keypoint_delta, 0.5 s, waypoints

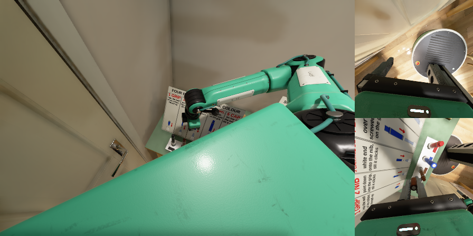R 65 641 318, 0 100 -1, 12 -1 -99, 17. L -295 967 -122, 0 100 0, 90 0 43, 110. Base. Head -26 60. Camera 1673, 0 87 50, 100 0 0

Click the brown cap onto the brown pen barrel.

R474536463502500483498500517 L500500500 B500500500
